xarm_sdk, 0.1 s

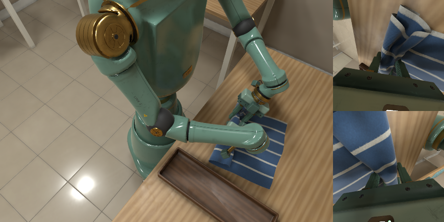R 377 -35 31, -40 36 -85, -92 -16 36, 46. L 369 40 31, -26 -47 -85, 92 16 -36, 38. Base. Camera 452 -533 878, -33 43 -84, 80 60 0
right.set_servo_cartesian([376.9, -34.8, 31.3, 156.7, 23.1, -89.7])
right.set_gripper_position(357)
left.set_servo_cartesian([368.5, 39.9, 30.9, -156.7, 22.9, 109.3])
left.set_gripper_position(294)
base.move(0.0, 0.0, 0.0)

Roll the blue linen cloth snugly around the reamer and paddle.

right.set_servo_cartesian([377.2, -34.6, 35.4, 146.4, 21.2, -93.6])
right.set_gripper_position(333)
left.set_servo_cartesian([366.8, 39.9, 35.5, -146.8, 21.4, 113.1])
left.set_gripper_position(271)
base.move(0.0, -0.1, 0.0)
